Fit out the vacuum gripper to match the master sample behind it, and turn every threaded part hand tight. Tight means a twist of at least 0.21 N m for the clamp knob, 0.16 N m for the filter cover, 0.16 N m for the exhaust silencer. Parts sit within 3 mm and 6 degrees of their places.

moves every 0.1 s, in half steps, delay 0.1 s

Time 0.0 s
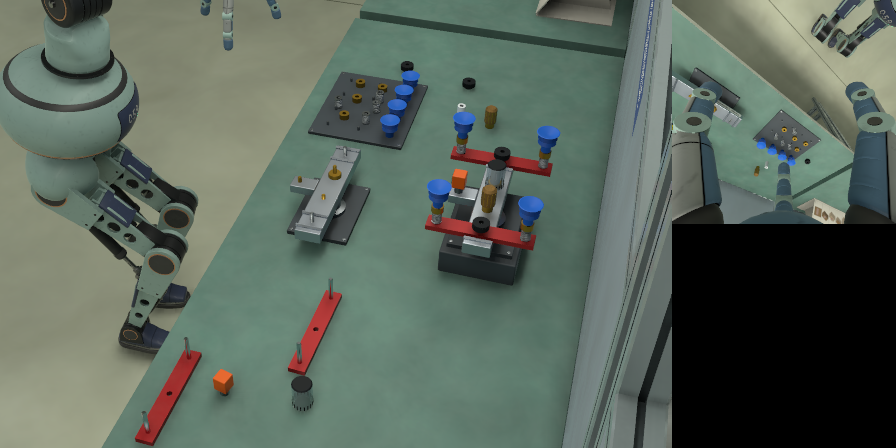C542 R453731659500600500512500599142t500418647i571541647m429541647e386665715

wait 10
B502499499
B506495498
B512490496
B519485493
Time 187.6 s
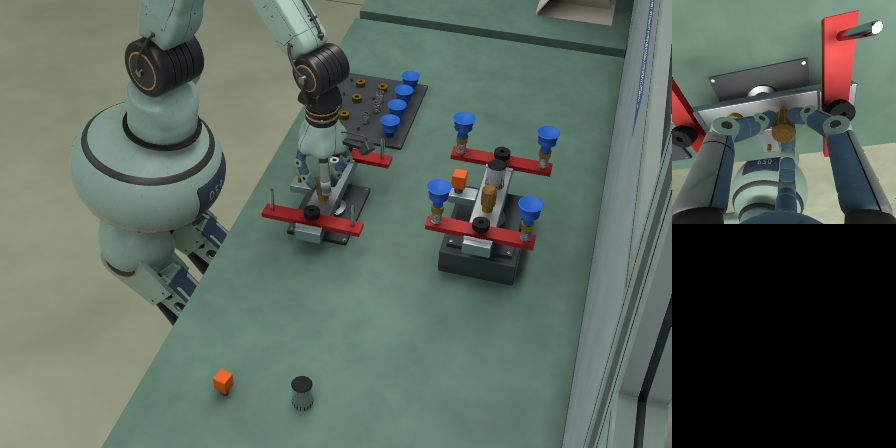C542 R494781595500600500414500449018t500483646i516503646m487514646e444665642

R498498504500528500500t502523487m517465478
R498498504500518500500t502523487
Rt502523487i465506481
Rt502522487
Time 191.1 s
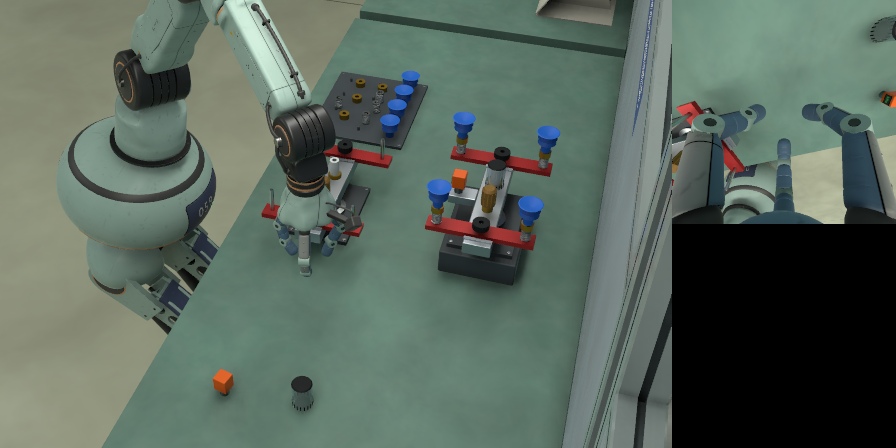C542 R488772535500600500409500457048t500468646i528516646m472516646e447676606

B500490499
hold
hold
hold
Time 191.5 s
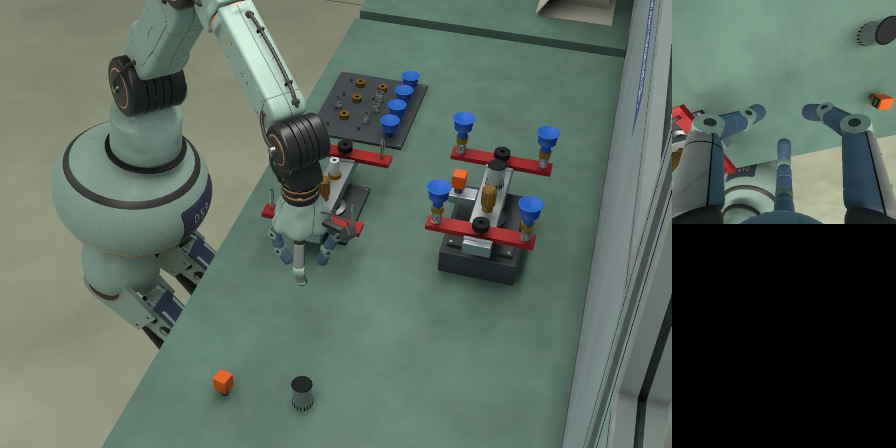C542 R487772531500600500409500458048t500468646i528516646m472516646e445676601

hold
hold
hold
hold
R499502488500498500500t500499500i500501500m499500500
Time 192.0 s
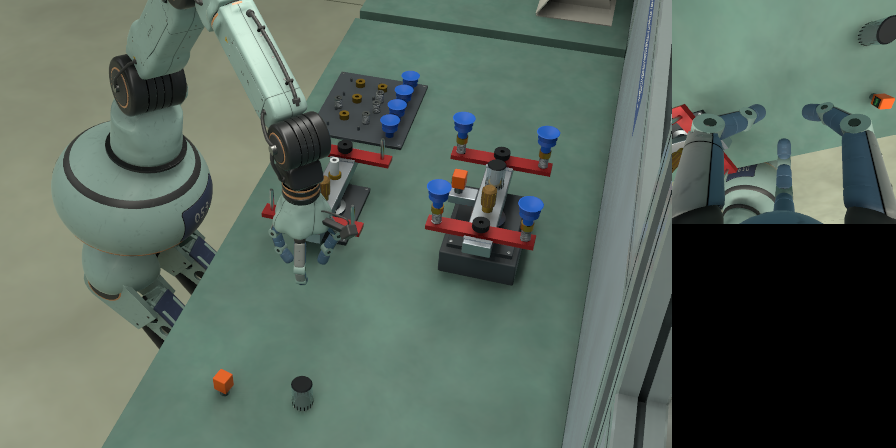C542 R487772532500600500409500458048t500468646i528516646m472516646e445676601

R500506475500494500500
R499512454500490500500
R497516437500488500500
R497520428500488500500
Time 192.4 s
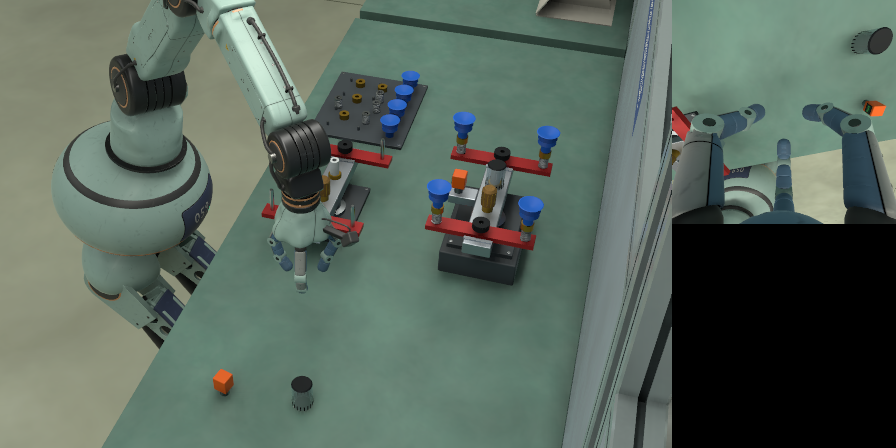C542 R487773524500600500412500453049t500467646i528517646m472516646e447681594

R497522424500486500500
R499522425500484500500
R499522425498484499500
R498524427498486499500
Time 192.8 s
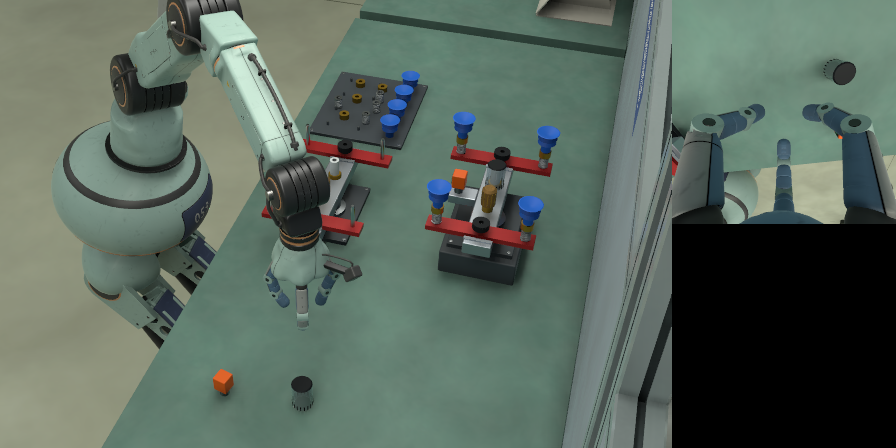C542 R486777510500600501417500444049t500467646i528517646m472516646e449690584

R498524427498486499500
R499524429498486499500
R499524436498488499500
R499520454500492500500
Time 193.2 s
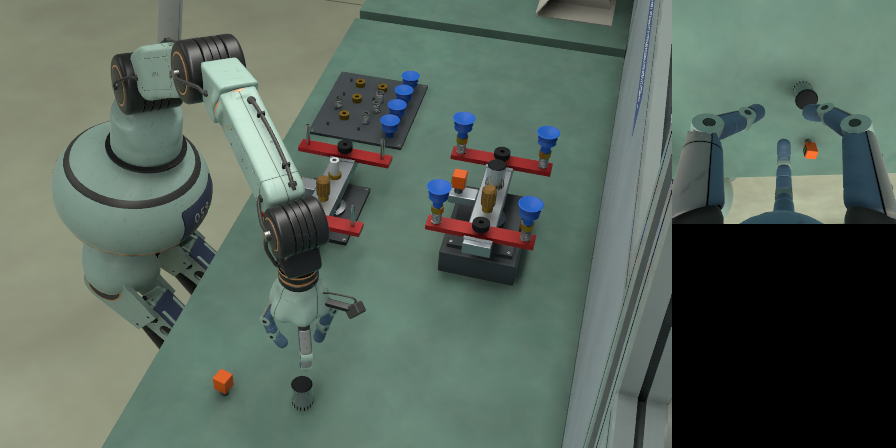C542 R486782494500600500423500436049t500467646i528517646m472516646e450705571

R500516473500496500500
R500510487
R500506496
hold
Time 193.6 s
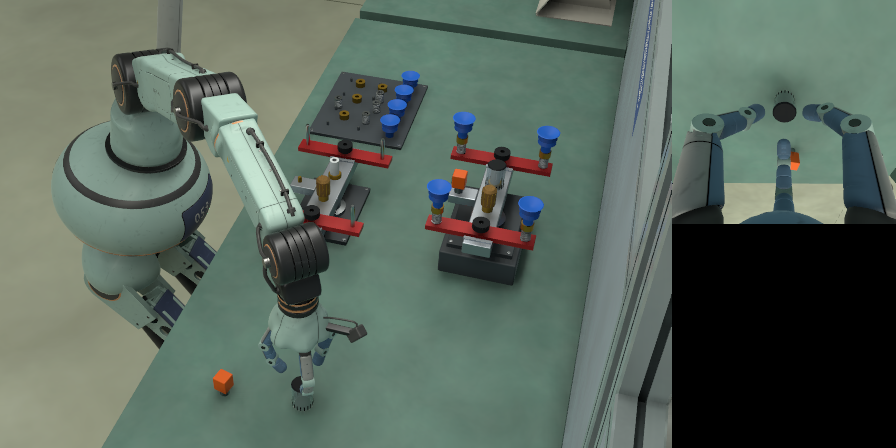C542 R486786487500600500426500433049t500467646i528517646m472516646e450716565

hold
hold
R499510502
R499524502
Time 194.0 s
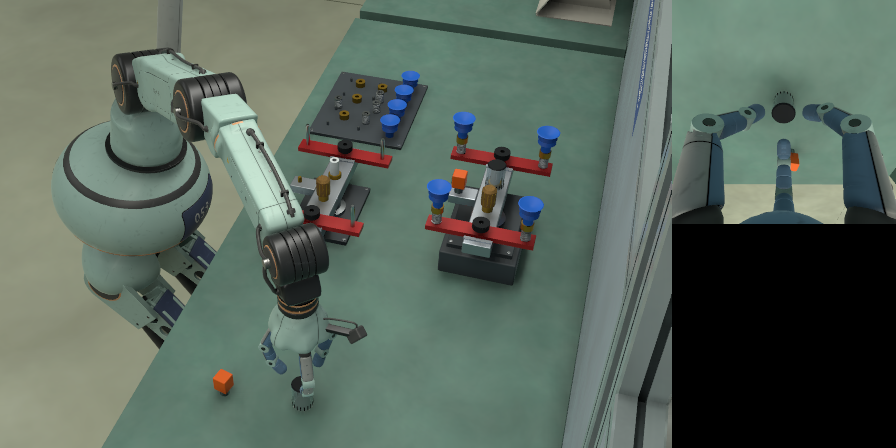C542 R486787487500600500426500433049t500467646i528517646m472516646e450716565

R499532502
R500536500
R502532501498500499500
R502526501
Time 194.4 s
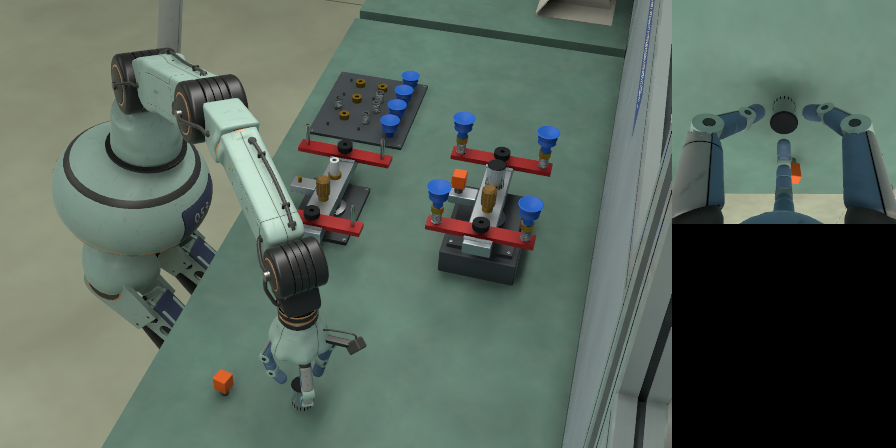C542 R486794487500600500426500433049t500467646i528517646m472516646e450717565

R500514500
hold
R500502500
hold
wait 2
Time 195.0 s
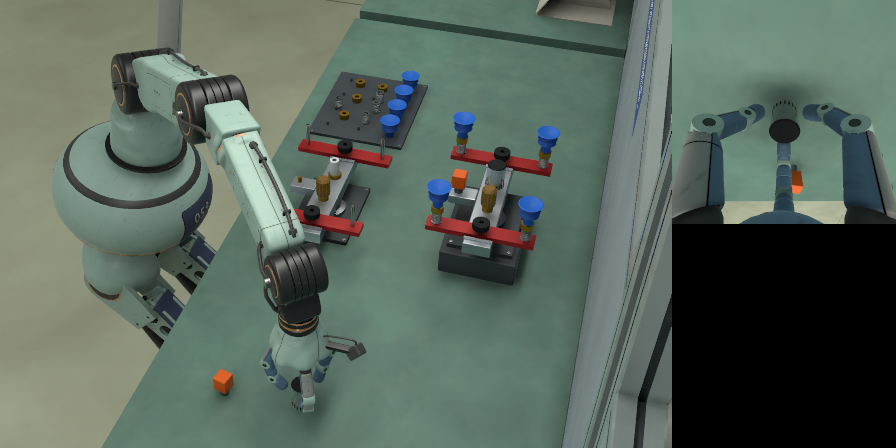C542 R486796487500600500426500433049t500467646i528517646m472516646e451717565

Rt500504500i497498500m504498500
R500502500
Rt500504500m504498500
R500502500t500504500i497498500m504498500
Rt500504500i497498500m504498500
Rt500504500i497498500m504498500
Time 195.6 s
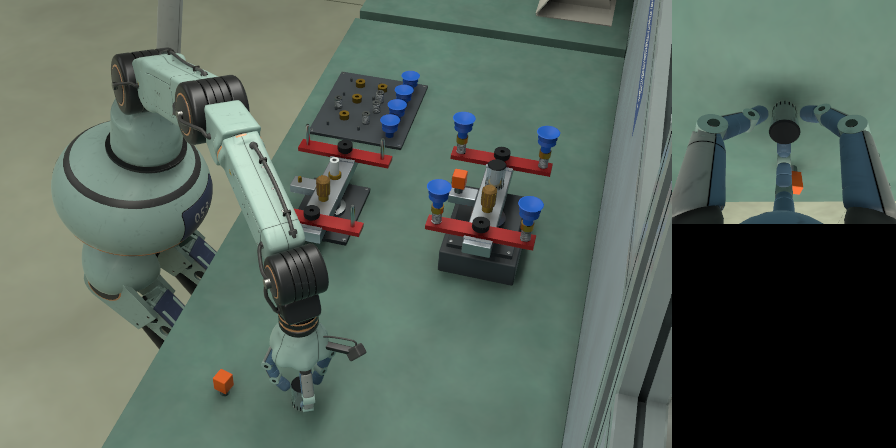C542 R486797487500600500426500433039t500472646i524514646m476514646e451717565

Rt500504500i497498500m504498500
Rt500504500i497498500m504498500
Rt500504500i497498500m504497500
Rt500502500i497498500m500499500
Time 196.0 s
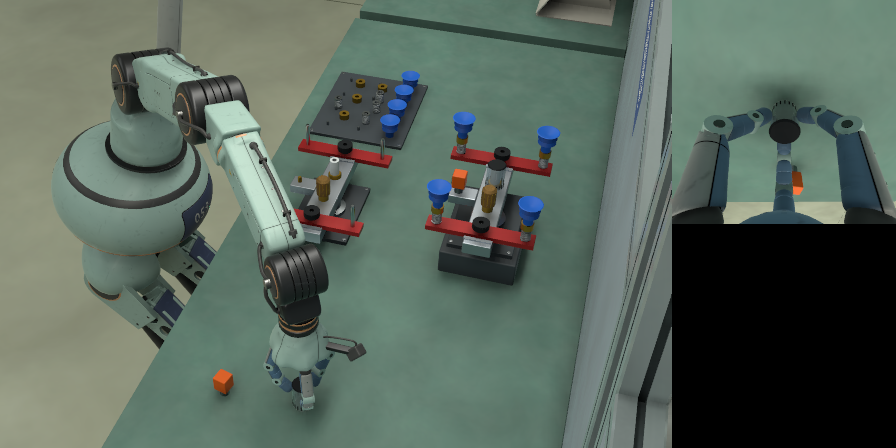C542 R486797487500600500426500433031t500477646i521512646m480512647e451717565

R500502500t500503498i495497498m505497497
Rt500511495i486492493m515492492
R500496500t500516493i480488489m522488488
R499488502500496500500t500513495i484491492m517490492
R502482514500486500500t500512495
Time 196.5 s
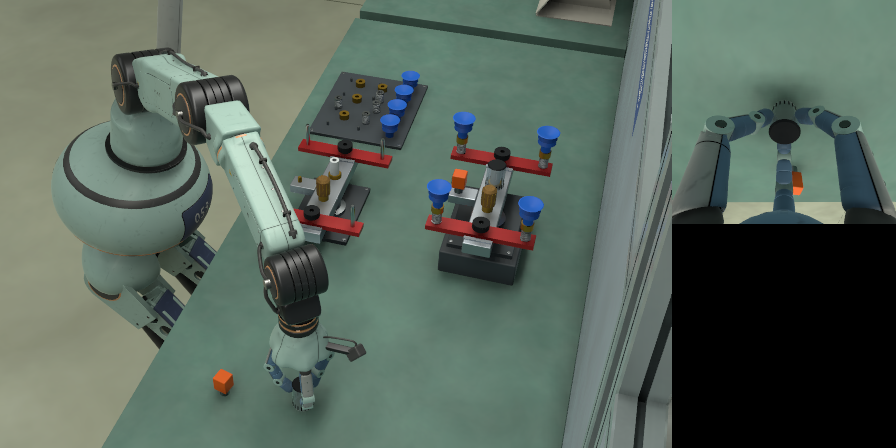C542 R486796487500600500426500432027t500478646i520511646m482511646e451717565

R504476531500476500500m515490492
R508468554500464500500
R509464574502452501500
R509460591501442503500t500513494i483491491m516490491
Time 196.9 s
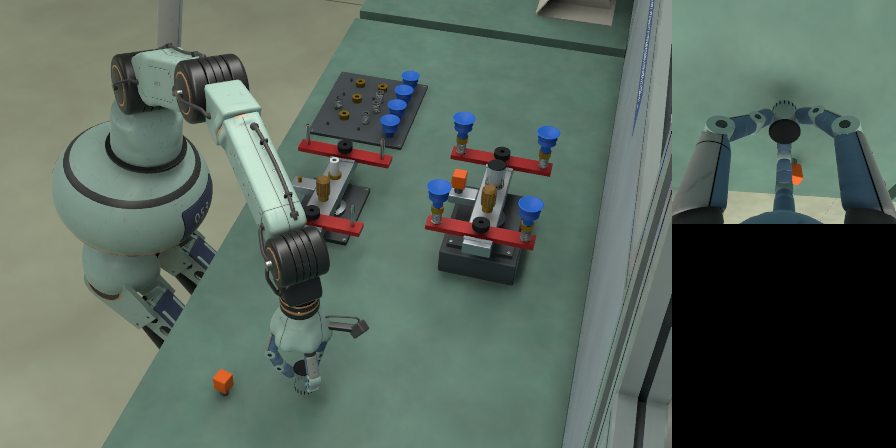C542 R487791496501600500443500418027t500478646i520511646m482511646e451703574

R511460596500436500500t500515493i481490490m519488489
R512464599502432501500t500517492i478489488m521487487
R513466601502424501500i478488488m522487487
R514466602502418501500t500517492
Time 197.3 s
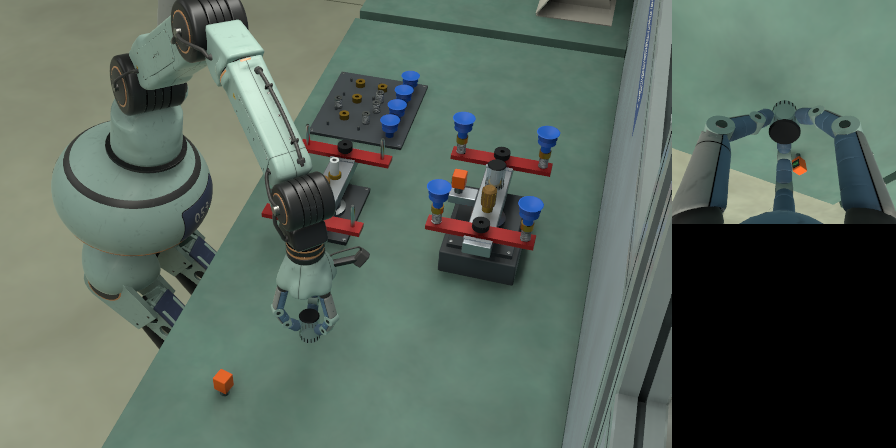C542 R489782517500600499490499400027t500479646i520511645m482511646e450685590

R513466604502414501500
R513466604502410501500
R514468602502408501500
R514470602502406501500
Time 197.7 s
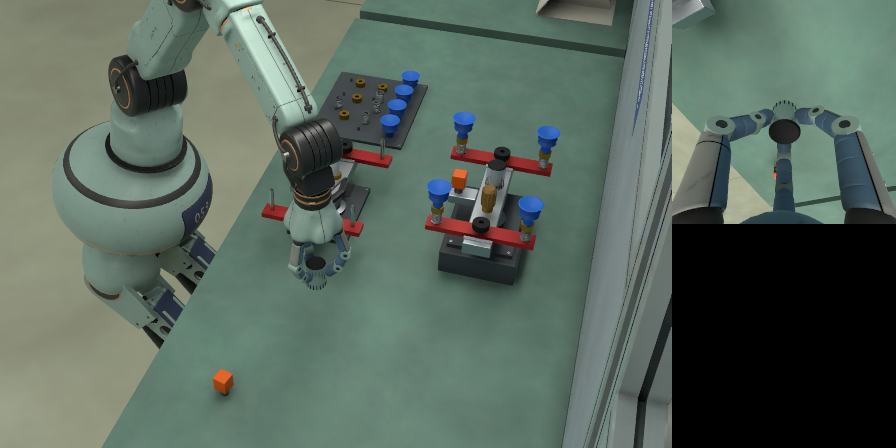C542 R492775540501600499554499416027t500479646i520511645m482510646e446673607

R514470602502408501500
R514470602502408501500
R514474602502410501500
R515476605502410501500
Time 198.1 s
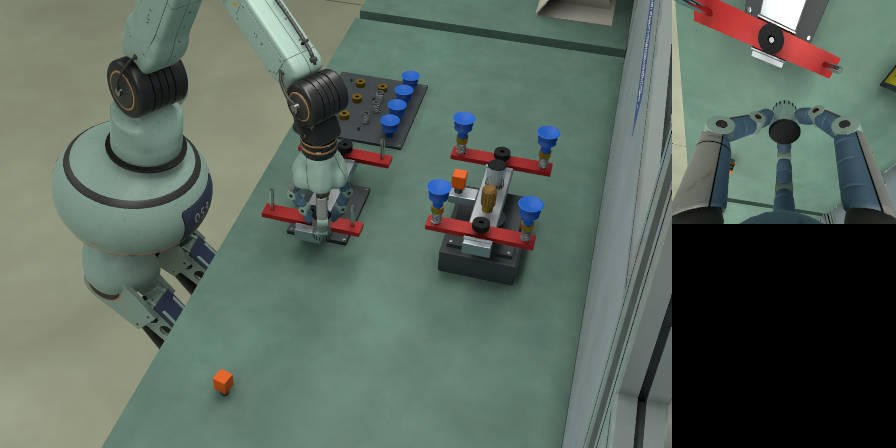C542 R494769563501600499596499472027t500479646i520511645m482510646e439666622

R512478606501414503500
R512480606502418501500
R514482607504422502500
R513488604502430501500
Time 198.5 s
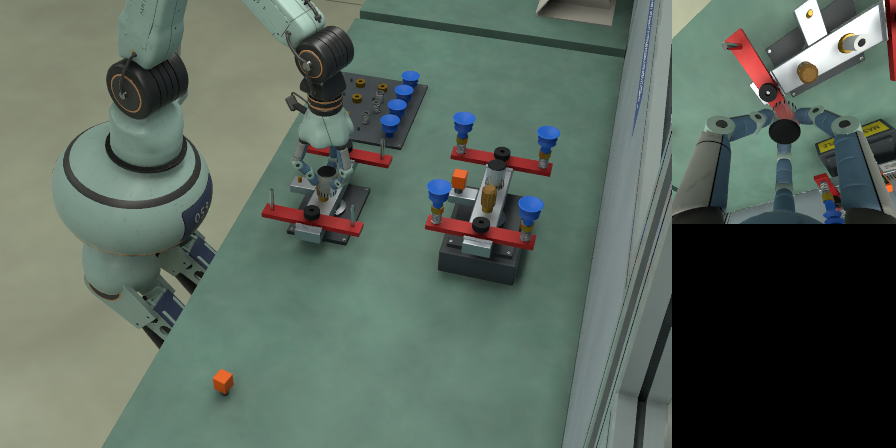C542 R497764587500600499594500535027t500479646i520511645m482510646e432662632

R513494601502436501500
R512504590502444501500
R512514572503452499500
R509520543503462499500
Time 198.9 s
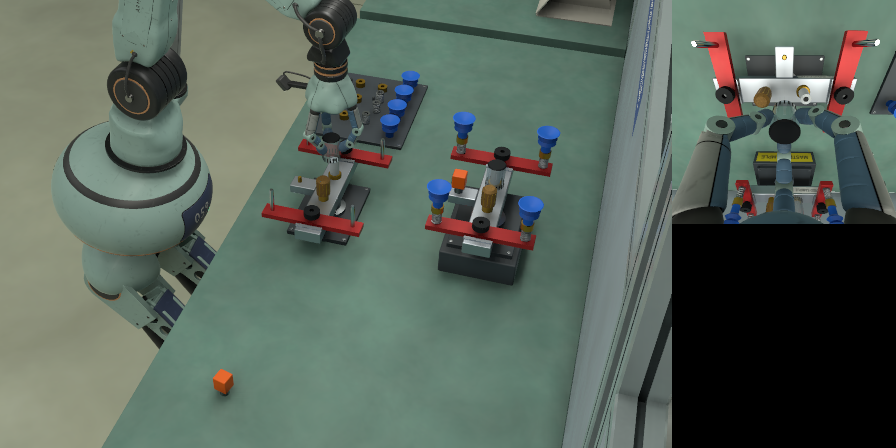C542 R499764608500600499567501574027t500479646i520511645m482510646e427661635

R505520521502474501500
R502516505502488501500
R500510500
R500504500
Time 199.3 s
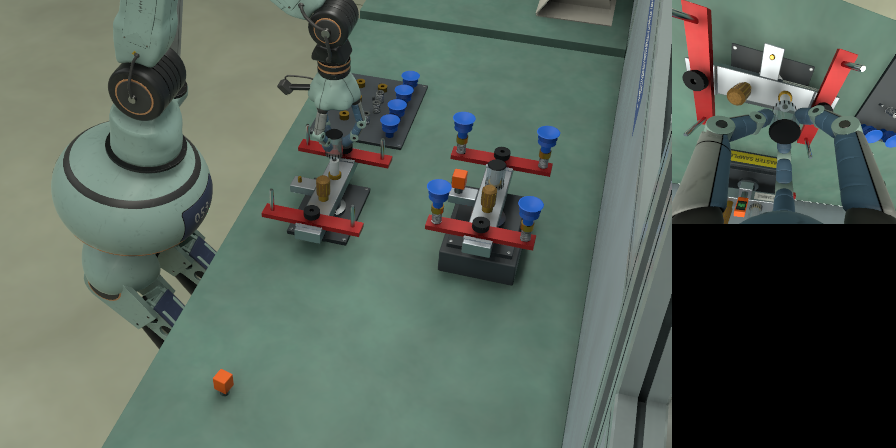C542 R499768612499600500554501584027t500479646i520511645m482510646e428661635

R500502500
hold
hold
Ri477489487m521486487
hold
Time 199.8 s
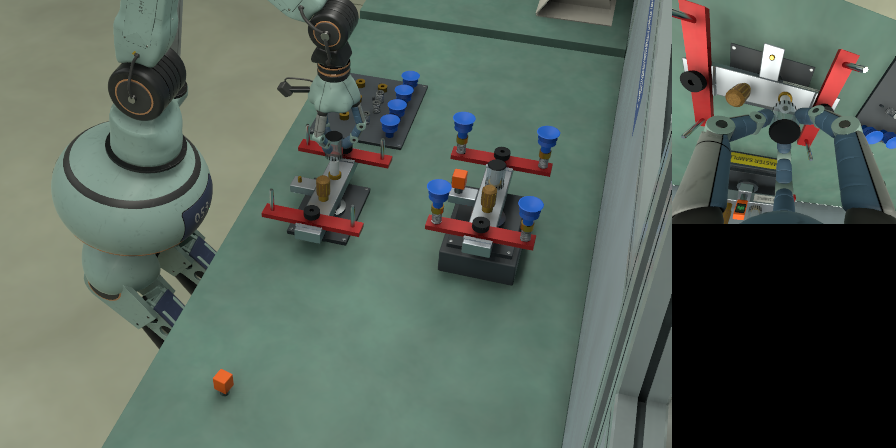C542 R499768612500600500554500584027t500479646i520511645m482510646e429661635

hold
R502506501
R502512501
R502516501
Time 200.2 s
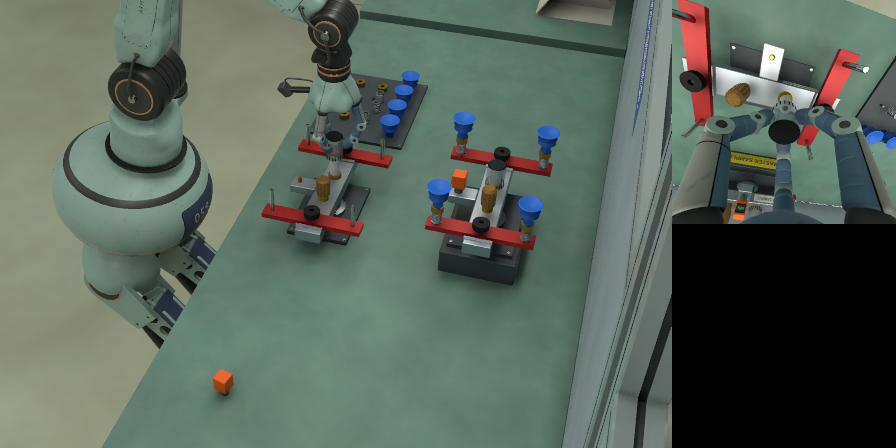C542 R500769612500600500554500584026t500479646i519511645m482510646e430661635

R500518500
R500518500
R500518500i479488488m522488487
R499518502
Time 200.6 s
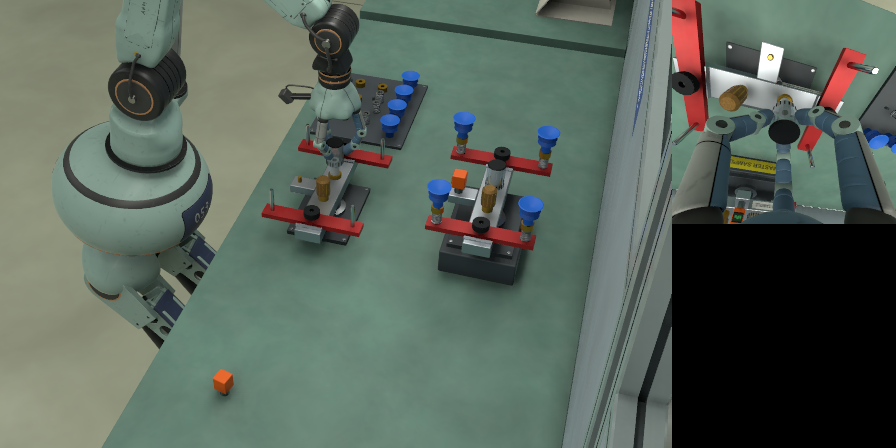C542 R500773612500600500554500584026t500479646i519511645m482510646e432662634

R500518500
R500514500
R500508500
R500504500
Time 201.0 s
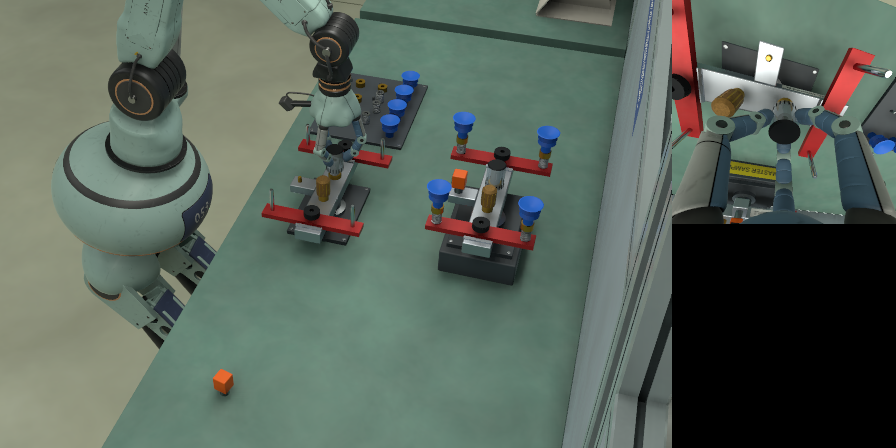C542 R500777612499600500554500584026t500479646i519511645m482510646e433662634

hold
R500502500
hold
hold
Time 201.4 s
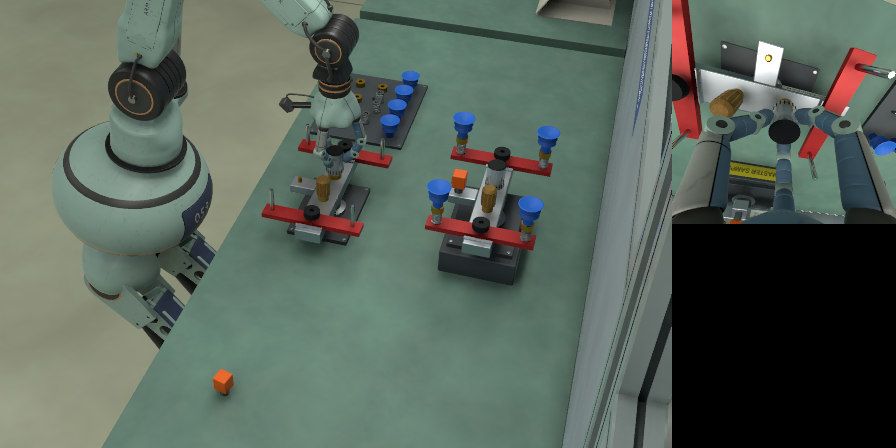C542 R500777612500600500554500584026t500479646i519511645m482510646e434662633

hold
R500504500500498500500
R500508500
R500510500
R500510500
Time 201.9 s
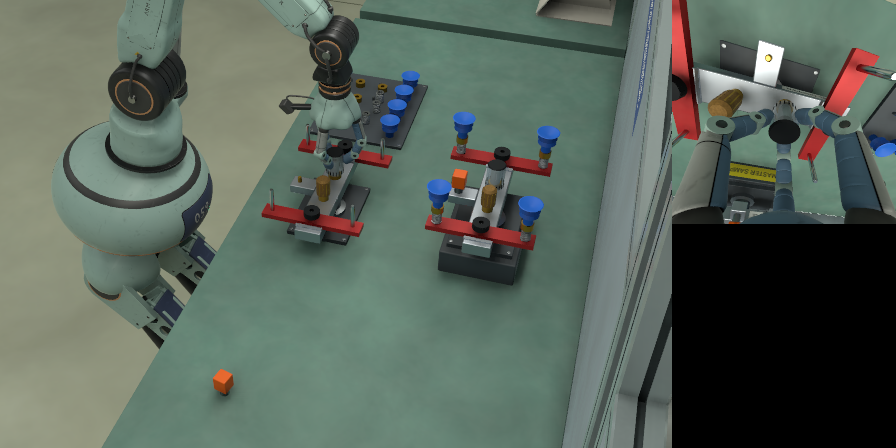C542 R500779612500600500554500584026t500479646i519511645m482510646e435663633

R500506500
R500502500
R500500500
hold
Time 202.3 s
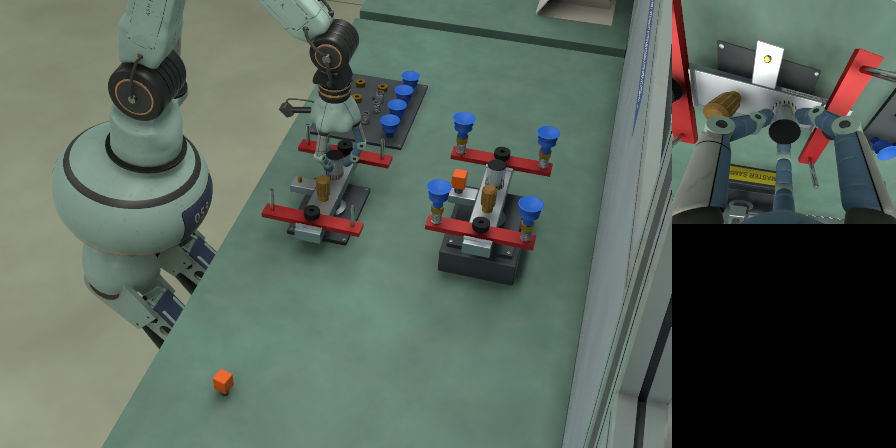C542 R500780612500600500554500584027t500479646i520511645m482510646e435663633

hold
R498500499501512498500
R498500499501526498500
R498500499500542500500
R498500499499560502500
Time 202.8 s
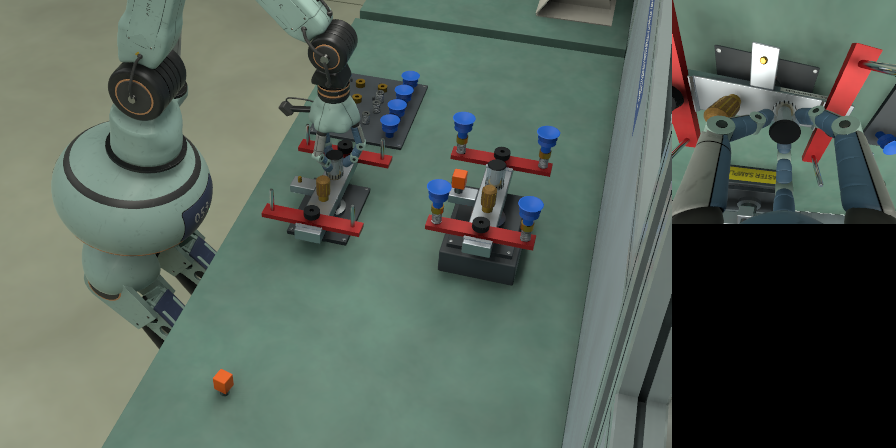C542 R500780612500600500565500576026t500479646i520511645m482511646e435663633

R498500499500584500500
R498500499500602500500
R498500499500610500500
R499500502500614500500
